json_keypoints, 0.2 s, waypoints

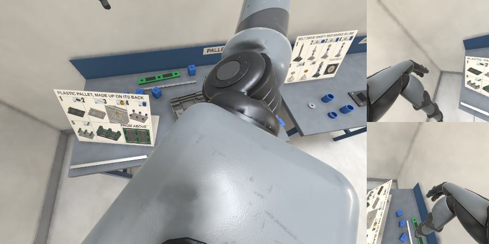R 541 -296 566, 0 0 -100, 100 -3 0, 84, tips 17 -4 124, 28 96 125, 6 97 125, -13 40 67. L 579 180 526, 0 0 -100, -100 0 0, 96, tips 17 13 122, 29 -106 123, 6 -107 125, -13 -40 67. Base. Head -56 64. Camera 85 -51 751, 25 -36 -90, -83 -56 0
{"right": {"points": [541.0, -296.1, 686.3, 488.8, -294.3, 566.4, 592.8, -297.5, 566.2], "thumb": [16.9, -3.7, 124.2], "index": [28.1, 96.3, 124.8], "middle": [5.6, 97.4, 124.6], "ring": [-13.1, 39.8, 66.7]}, "left": {"points": [579.5, 180.1, 646.2, 521.4, 180.0, 526.2, 637.4, 180.0, 526.1], "thumb": [16.8, 13.0, 121.8], "index": [29.1, -106.0, 123.5], "middle": [5.6, -106.9, 124.6], "ring": [-13.1, -40.3, 66.8]}, "base": [0.0, 0.0, 0.000], "head": [-0.976, 1.117]}

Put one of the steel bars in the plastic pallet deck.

{"right": {"points": [541.1, -318.7, 647.2, 498.6, -315.2, 527.3, 583.2, -321.8, 527.1], "thumb": [16.9, 6.1, 123.5], "index": [27.1, 84.9, 124.8], "middle": [5.6, 85.7, 124.6], "ring": [-12.9, 39.7, 67.4]}, "left": {"points": [579.2, 179.7, 646.3, 521.2, 179.7, 526.4, 637.2, 179.7, 526.3], "thumb": [16.9, 12.6, 122.0], "ring": [-12.9, -40.3, 66.7]}, "head": [-0.975, 1.117]}
